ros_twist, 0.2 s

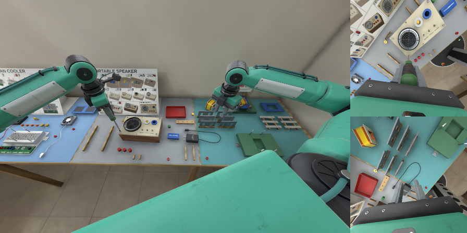R 424 -373 188, 0 0 -100, -94 -34 0, 30. L 565 125 225, 1 -1 -100, -97 -22 -1, 29. Base. Head -20 49. Camera 128 -28 612, 62 -23 -75, -34 -94 0

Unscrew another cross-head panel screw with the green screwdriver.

right_twist: {linear: {x: 0.000, y: 0.000, z: 0.000}, angular: {x: 0.00, y: 0.00, z: 0.00}}
right_gripper: {position: 0.030}
left_twist: {linear: {x: 0.007, y: 0.001, z: 0.000}, angular: {x: -0.02, y: -0.05, z: 2.11}}
left_gripper: {position: 0.000}
cmd_vel: {linear: {x: 0.000, y: 0.000}, angular: {z: 0.00}}
head: {pan: 0.00, tilt: 0.00}
